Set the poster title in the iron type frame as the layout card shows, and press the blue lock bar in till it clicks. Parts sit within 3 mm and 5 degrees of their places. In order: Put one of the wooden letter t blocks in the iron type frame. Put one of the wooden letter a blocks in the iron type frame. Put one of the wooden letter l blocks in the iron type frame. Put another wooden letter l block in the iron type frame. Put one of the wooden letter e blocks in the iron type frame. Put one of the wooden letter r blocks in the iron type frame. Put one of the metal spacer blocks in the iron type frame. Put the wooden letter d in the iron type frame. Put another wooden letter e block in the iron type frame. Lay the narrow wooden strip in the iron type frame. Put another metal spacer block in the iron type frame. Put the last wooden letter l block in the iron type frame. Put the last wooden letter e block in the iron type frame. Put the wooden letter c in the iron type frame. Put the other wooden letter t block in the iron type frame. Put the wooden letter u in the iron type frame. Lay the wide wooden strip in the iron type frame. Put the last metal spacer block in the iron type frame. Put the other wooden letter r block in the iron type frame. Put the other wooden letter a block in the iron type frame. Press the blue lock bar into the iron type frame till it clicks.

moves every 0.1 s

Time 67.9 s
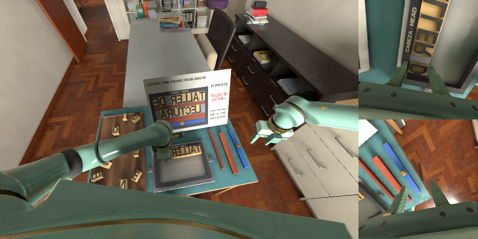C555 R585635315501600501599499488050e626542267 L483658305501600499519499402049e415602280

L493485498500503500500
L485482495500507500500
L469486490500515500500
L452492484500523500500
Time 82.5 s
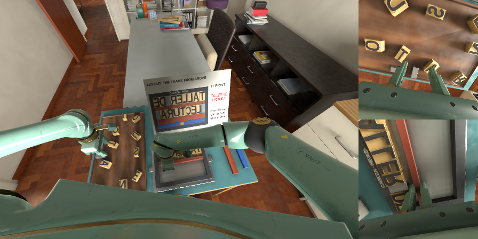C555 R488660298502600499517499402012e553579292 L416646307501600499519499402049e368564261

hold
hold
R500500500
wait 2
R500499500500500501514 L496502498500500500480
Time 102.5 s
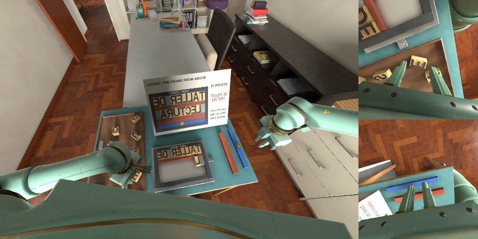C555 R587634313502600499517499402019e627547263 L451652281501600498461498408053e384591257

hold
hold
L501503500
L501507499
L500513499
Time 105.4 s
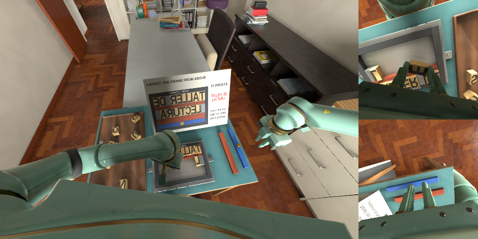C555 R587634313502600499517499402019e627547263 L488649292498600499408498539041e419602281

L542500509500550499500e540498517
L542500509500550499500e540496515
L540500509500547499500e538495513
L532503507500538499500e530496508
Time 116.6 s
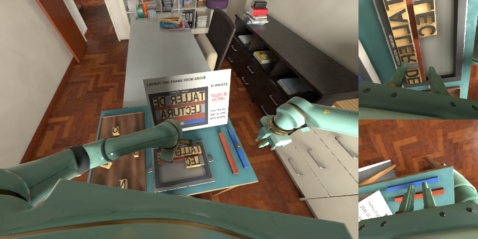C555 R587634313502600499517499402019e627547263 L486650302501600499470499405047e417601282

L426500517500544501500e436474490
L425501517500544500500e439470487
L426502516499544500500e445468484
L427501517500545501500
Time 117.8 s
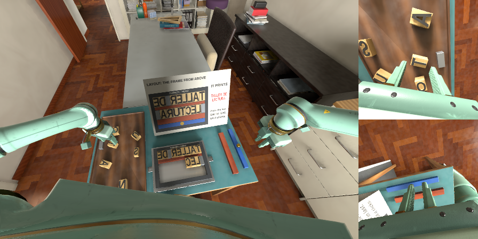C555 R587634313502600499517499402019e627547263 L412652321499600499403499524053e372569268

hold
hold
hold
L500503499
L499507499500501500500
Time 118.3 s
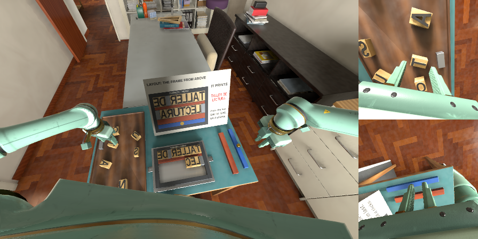C555 R587634313502600499517499402019e627547263 L412652321499600499403499524053e373569268

L499514499
L500517499
L500514499
L500509500
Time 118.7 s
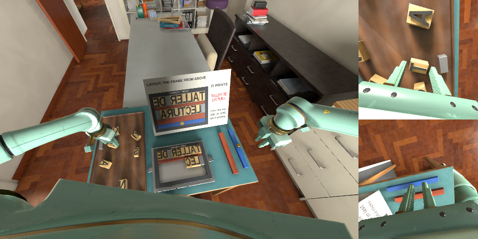C555 R587634313502600499517499402019e627547263 L412658320499600499403499525053e374573268

L500504500
L500501500501500500460
L500499499501500500460
L500499499500500500460
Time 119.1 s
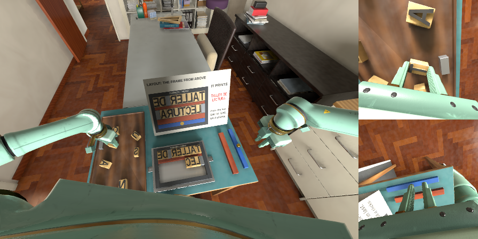C555 R587634313502600499517499402019e627547263 L412660320499600499403499525041e374573268

L500500500500500500490
L500499500500500500490
L500495500500500500490
L500490500
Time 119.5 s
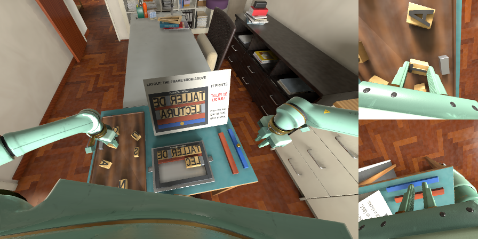C555 R587634313502600499517499402019e627547263 L412659320499600499403499525041e374573268

L500482500500499500500
L503476499500497500500
L515477495500490500500
L529483491499481500500
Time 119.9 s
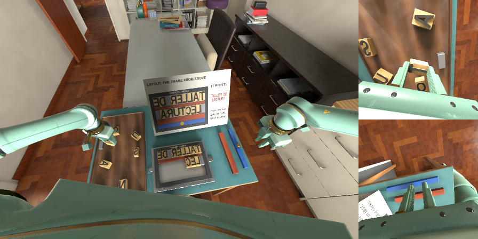C555 R587634313502600499517499402019e628547263 L414651320499600500402499518041e372569268

L548492487499470500500
L563497483500461500500
L571499480500455500500
L572500479500453500500
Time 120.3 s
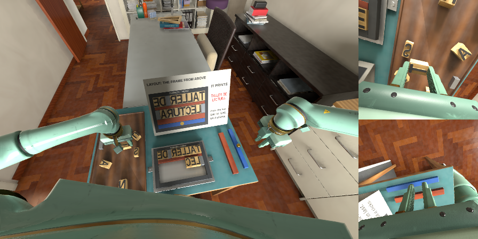C555 R587634313502600499517499402019e627547263 L438648312499600499406499467041e381579274

L573500479500452500500e547541516
L573501479500452500500
L573500479500452500500
L572499479500453500500
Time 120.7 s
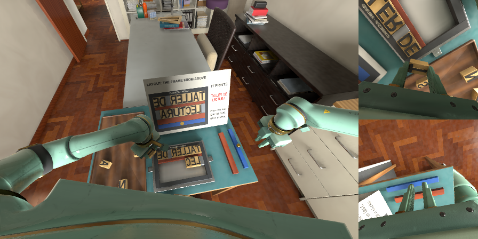C555 R587634313502600499517499402019e627547263 L470649303500600498448499415041e402595280

L570500479500454499500
L566501480500456499500e562522501
L553504484500464499500e551517495
L537506488500474500500
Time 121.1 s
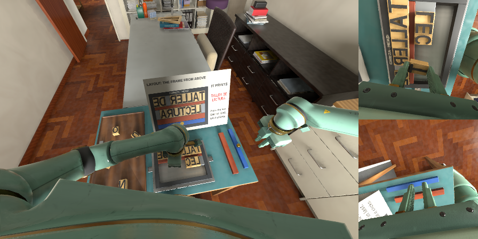C555 R586634313502600499517499402019e627547263 L498649295501600499505499400041e427604282

L519507494500486499500
L507506497
L501504499
L499501499500500500500
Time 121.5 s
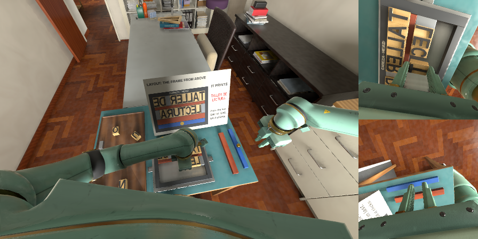C555 R587634313502600499517499402019e627547263 L503652294502600499518498402041e432605280

L499500500
hold
L500500500
L500502500
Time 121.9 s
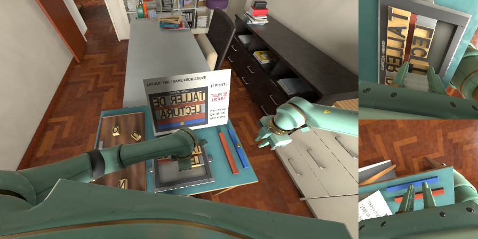C555 R587634313502600499517499402019e627547263 L503652294502600499518499402041e432605280

L500505499
L500510499
L500514500
L501512502
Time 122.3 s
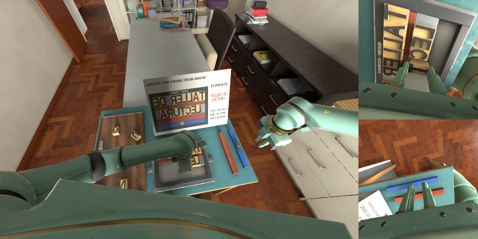C555 R587634313502600499517499402019e627547263 L503657294501600499518498402041e432606279

L502508503
L502504503
L502502502
hold
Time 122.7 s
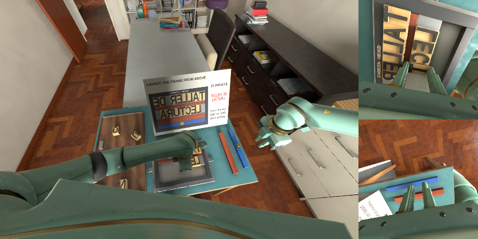C555 R587634313502600499517499402019e627547263 L504659295502600499518498402041e433606279

hold
L500499500
hold
L500499500500499500514
L500499500500499500506
L499500501
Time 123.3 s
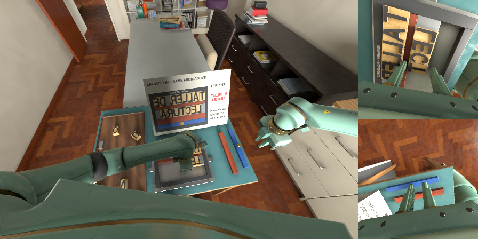C555 R587634313502600499517499402019e627547263 L504658295502600499519498402047e433606279

hold
L500499500
L500495499
L500491500500501500500
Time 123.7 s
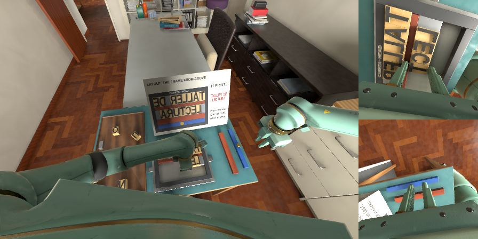C555 R587634313502600499517499402019e627547263 L504658295502600499519498402047e433606279

L496485502500505500500
L490482505500510501500
L479486511500522502500
L468492518500534502500
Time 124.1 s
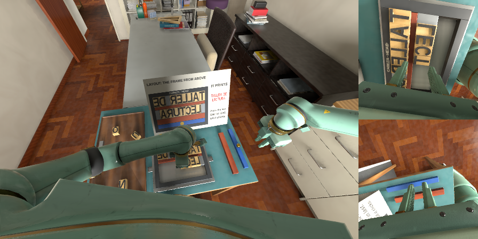C555 R586634313502600499517499402019e627547263 L500652297500600499502499400047e429604283

L459497523501543503500
L455499525501548503506e463485506
L454500526501551503500e462485502
L454500527502551502500
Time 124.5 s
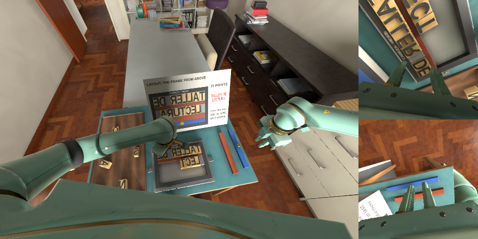C555 R587634313502600499517499402019e627547263 L481651307497600501440499420053e414597286

L453500528503551502500
L453500527503551502500
L453499527503552501500
L455499526503551501500
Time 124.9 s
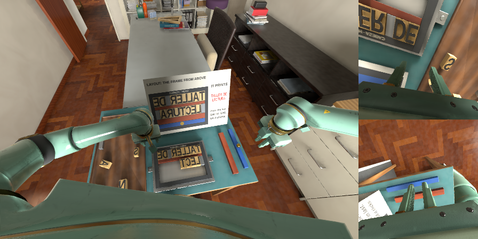C555 R587634313502600499517499402019e627547263 L460651320498600507402499482053e397588285

L456499526503550500500
L458500524503548499500
L465500519502540499500
L474501514502530499500
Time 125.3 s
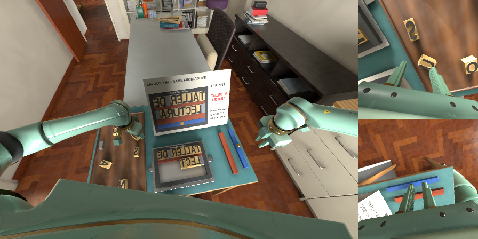C555 R587634313502600499517499402019e628547263 L443651331504599511411499546053e386579282

L486502508501518500500
L494503503501507500500
hold
L500500500500500500500
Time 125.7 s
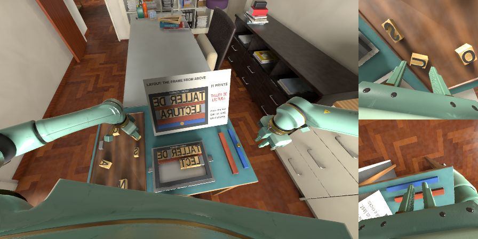C555 R587634313502600499517499402019e627547263 L439652333507599511420499559053e384577281

hold
L500500499
hold
hold
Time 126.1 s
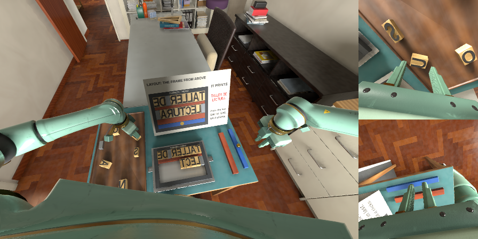C555 R587634313502600499517499402019e627547263 L439652333507599511420499560053e384577281

L500503500
L500507500
L500513500
L501517500
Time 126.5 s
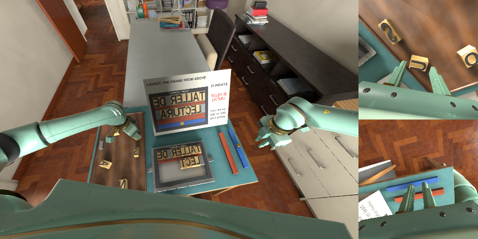C555 R587634313502600499517499402019e627547263 L439656333507599510420499560053e385579281

L501514501
L501508501
L501503500
L500501499500500500460
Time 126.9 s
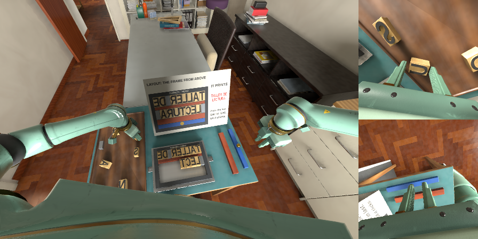C555 R587634313502600499517499402019e627547263 L439660334507599511420499560053e386581281

L499500499500500500460
L499500500500500500460
L500500500500500500490
L500499500500500500490
L500495500500500500490
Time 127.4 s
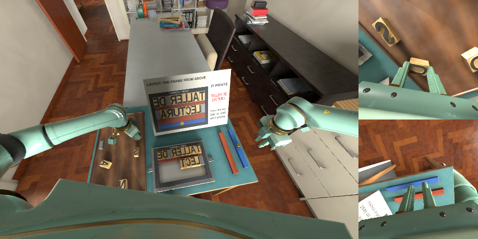C555 R587634313502600499517499402019e627547263 L439660334506599511420499560041e386581281

L500490500
L501482499
L502476498500497500500
L508477494500489500500
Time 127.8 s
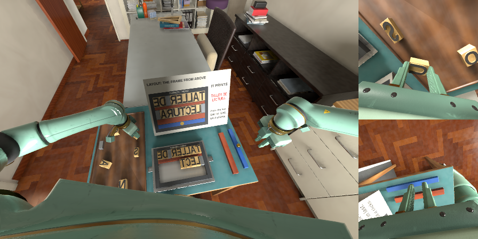C555 R587634313502600499517499402019e627547263 L439653333506599511419499558041e384578281

L516484489500480500500
L526491482500467500500e512514502
L534497476500457500500
L539500473500451500500
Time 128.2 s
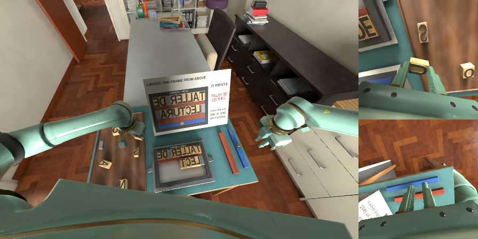C555 R587634312502600499517499402019e627547263 L449648326501599513402499519041e388582282

L540500472500449500500
L540500471500449500500
L541501470499449500500
L540500471500449500500
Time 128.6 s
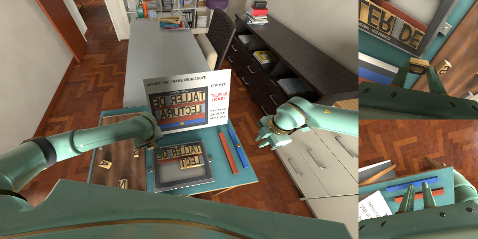C555 R587634313502600499517499402019e627547263 L467649313493599510414499448041e403593285

L540499470500448500500
L540499470500448500500e545518500
L539500471499449500500e544515500
L537501473500452500500e539510500
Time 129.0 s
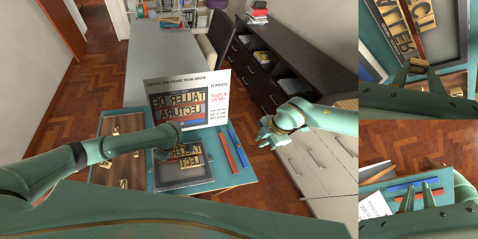C555 R587634313502600499517499402019e627547263 L485649300488599503471499404041e421600285

L533502475500458500500e533508500
L523505483500470500500e523506497
L513508490500482500500
L506507495500492499500
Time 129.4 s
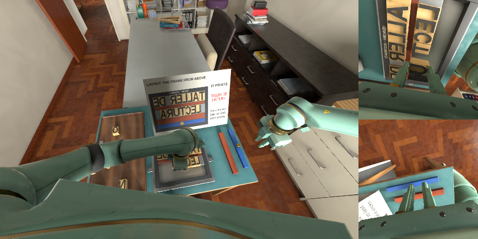C555 R586634313502600499517499402019e627547263 L496651293487599497516499401041e432603284

L502504498
L500502500
L499500500500500500500
hold
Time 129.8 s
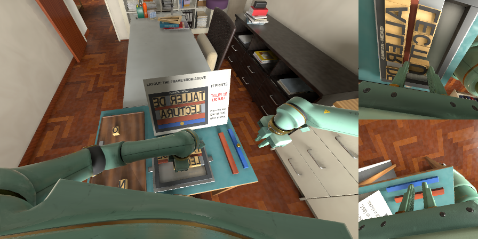C555 R587634313502600499517499402019e627547263 L497652293488599497518499402041e432604283

hold
L500503501
L500506501
L500510501
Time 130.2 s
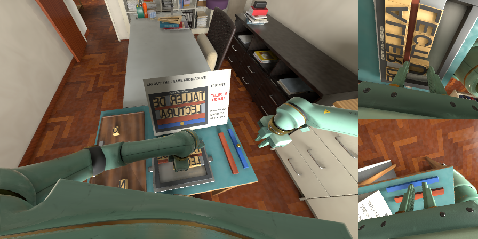C555 R587634313502600499517499402019e627547263 L496653293488599497518499402041e432604283

L501513500
L501512501
L502507502
L502503503
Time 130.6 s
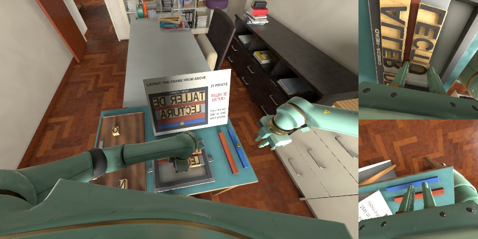C555 R586634313502600499517499402019e627547263 L497658294488599497518499402041e433605281

L502501503
hold
hold
hold
R498501499500497500518 L500500500500500500514
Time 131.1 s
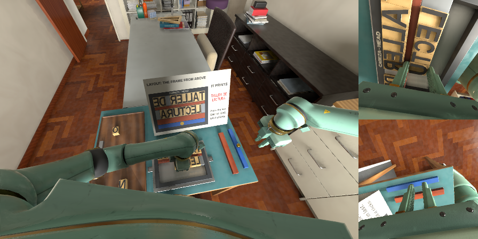C555 R587634313502600499517499402019e627547263 L498658294488599496518499402041e433605282

R495503497500492500500 L500499500500500500506
R490508494500481500500 L500495500
R485512491500469500500 L499491503
R479516488500459500500 L495486502
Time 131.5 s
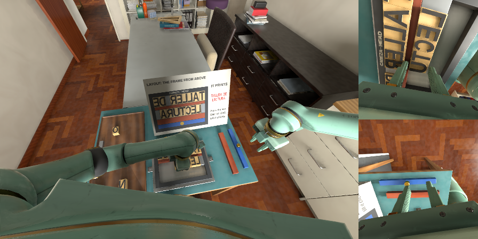C555 R583638311502600500542499409037e626548265 L498657294488599496518499402047e433604282

R476517485500454500500 L486482504
R475519485500451500500 L468485510501500499500
R474519485500451500500 L452491516501500498500e453492495
R474519485500452500500 L438497520500500497500e442490488
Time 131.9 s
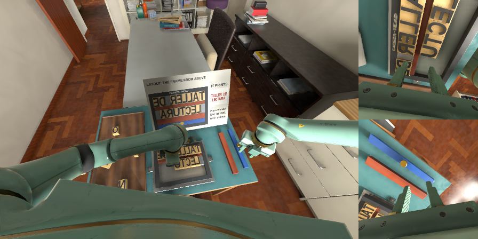C555 R571646305502600501591499458037e621551271 L486651298490599498518500402047e421602283

R476517485500454500500 L432499521500500497500e437484484
R481513487500462500500 L429500522500500497500e438479482
R487509491500473500500 L429500522500500497500
R493505495500486500500 L428500522501500497500
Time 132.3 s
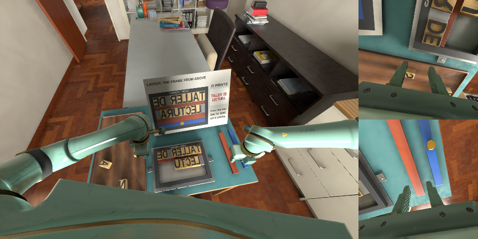C555 R563652300501600502599499512037e616552278 L457650307495600497518498402047e396593276

R497502498500495500500 L428500521501500497500
L428500521501500497500
R500500499500500500500 L432499521501500497500
L442495519501500497500
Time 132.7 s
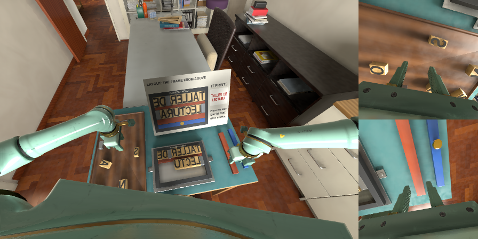C555 R562652299501600502599499517037e615553278 L427651316499600499518499402047e378579268

L455491514
L473489508
L487488504
L497492501500500500500
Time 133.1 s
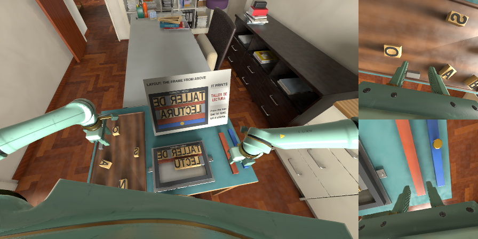C555 R562652299501600502599499516037e615553278 L414646321501600499518499402047e372571266

hold
L500499500
hold
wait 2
R500501501
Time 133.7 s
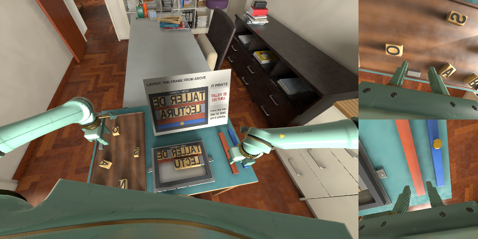C555 R562652299501600502599499516037e615553278 L414645321501600499518499402047e372570266

R499504502
R499511501
R500518500
R501521500
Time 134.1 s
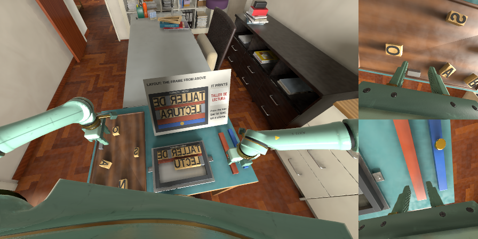C555 R562658300501600502599499516037e614555279 L414646321501600499518499402047e372570266

R500519500
R500511500
R500504499
hold
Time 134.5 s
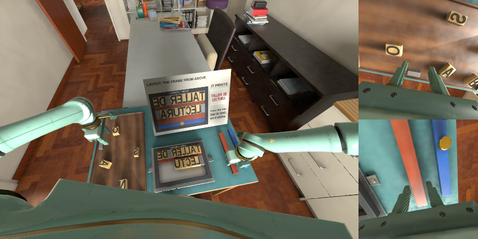C555 R562662300501600502599499516037e612559279 L414646321501600499518499402047e372570266

R500500499500499500464
R500500500
R500500500500500500500
hold
R500499500
